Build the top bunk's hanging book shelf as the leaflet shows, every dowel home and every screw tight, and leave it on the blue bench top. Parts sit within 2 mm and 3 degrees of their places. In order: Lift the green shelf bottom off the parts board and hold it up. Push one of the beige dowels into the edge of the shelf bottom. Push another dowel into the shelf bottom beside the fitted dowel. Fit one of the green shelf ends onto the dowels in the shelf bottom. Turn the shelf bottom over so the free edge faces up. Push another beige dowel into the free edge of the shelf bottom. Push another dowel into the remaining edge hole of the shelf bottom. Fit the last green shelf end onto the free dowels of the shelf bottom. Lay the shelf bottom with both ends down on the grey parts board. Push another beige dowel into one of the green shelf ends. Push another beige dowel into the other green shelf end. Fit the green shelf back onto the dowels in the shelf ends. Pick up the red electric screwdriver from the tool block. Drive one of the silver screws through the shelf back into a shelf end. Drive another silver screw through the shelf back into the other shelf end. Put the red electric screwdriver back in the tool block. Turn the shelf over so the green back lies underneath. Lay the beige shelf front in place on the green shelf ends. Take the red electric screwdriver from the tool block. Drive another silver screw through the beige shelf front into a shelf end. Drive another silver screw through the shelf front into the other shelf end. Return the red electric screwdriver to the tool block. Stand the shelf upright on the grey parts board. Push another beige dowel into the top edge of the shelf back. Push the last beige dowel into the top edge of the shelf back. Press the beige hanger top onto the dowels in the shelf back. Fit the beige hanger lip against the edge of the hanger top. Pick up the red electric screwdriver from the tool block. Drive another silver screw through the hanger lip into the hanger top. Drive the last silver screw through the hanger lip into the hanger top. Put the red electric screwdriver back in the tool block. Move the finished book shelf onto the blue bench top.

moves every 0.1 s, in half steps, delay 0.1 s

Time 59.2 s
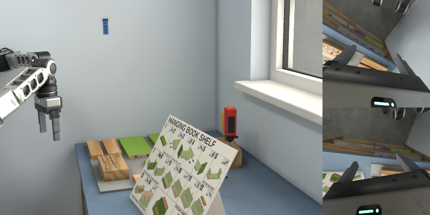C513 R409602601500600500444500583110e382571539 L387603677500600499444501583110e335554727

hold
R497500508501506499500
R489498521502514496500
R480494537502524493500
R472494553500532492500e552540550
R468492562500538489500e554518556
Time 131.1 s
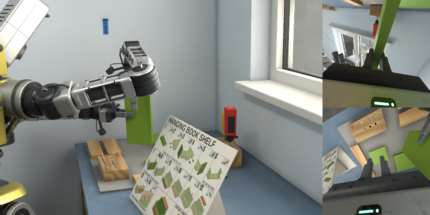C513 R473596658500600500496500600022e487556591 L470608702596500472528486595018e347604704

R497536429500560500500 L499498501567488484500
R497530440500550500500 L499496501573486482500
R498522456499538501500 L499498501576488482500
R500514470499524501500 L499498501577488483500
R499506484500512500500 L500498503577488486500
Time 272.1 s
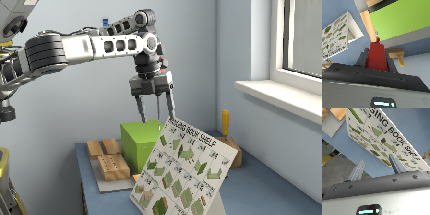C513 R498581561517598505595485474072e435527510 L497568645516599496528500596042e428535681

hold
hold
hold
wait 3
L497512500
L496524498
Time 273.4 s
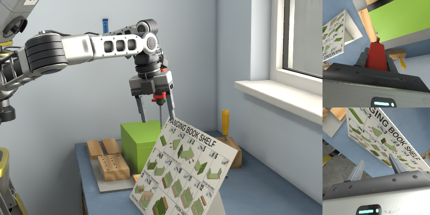C513 R498581562517598505595485474072e435527510 L497576645515599496528499596042e428540683

L500514500
L500518500e498504507
L499520501
L497516500
L497514500
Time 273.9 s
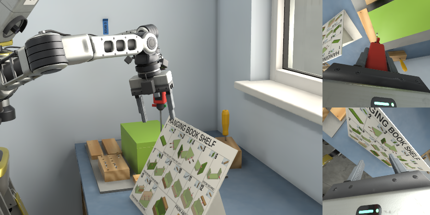C513 R498581562517598505595485474072e435527510 L497581645515599496528499596042e428542684

L497512500500500503500
L499518501
L499522501
L497526503
L497528503
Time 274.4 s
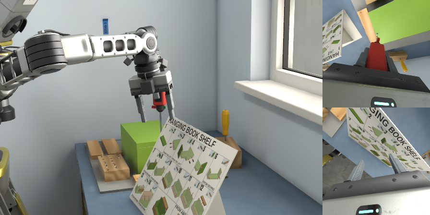C513 R497581561517598505595485474072e435527510 L496581645516599496528499596042e428542685

hold
L499528501501500507500
L499528501
hold
L497530500
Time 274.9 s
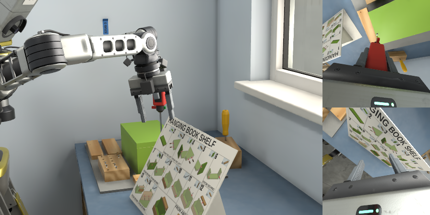C513 R497581561517598505595485474072e435527510 L496581645517599496527499596042e428542685

hold
hold
L497528503
L497528503
hold
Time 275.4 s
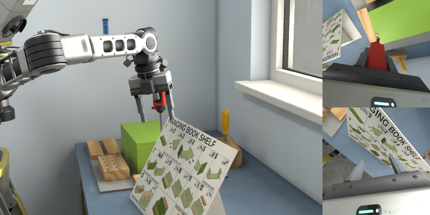C513 R497581561517598505595485474072e435527510 L496582645517598496527499596042e428543685

L497528500
L497528500
hold
L497528503
L497528503
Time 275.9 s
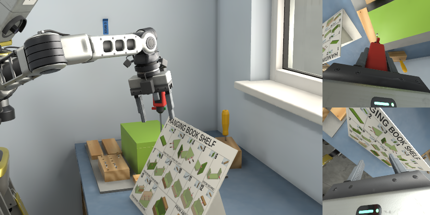C513 R497581561517598505595485474072e435527510 L496582645517599496527499596042e428543685

L499528501
L497530500
hold
hold
L497530503
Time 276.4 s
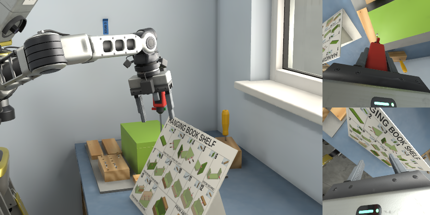C513 R497580561517598505595485474072e435527510 L496583645517598496527499596042e428543685

hold
L499530501
hold
L497530500
hold
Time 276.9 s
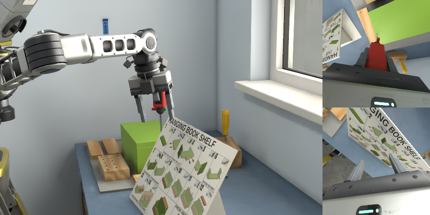C513 R497580561517598505595485474072e435527510 L496583645517599496527499596042e428543685

hold
L499530501
hold
L497530503
hold
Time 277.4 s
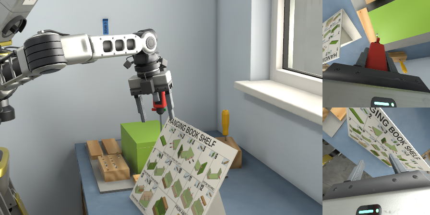C513 R497580561517598505595485474072e435527510 L496583645517599496527499596042e428543685

L499530501
L497530500
L497530500
hold
L499532501
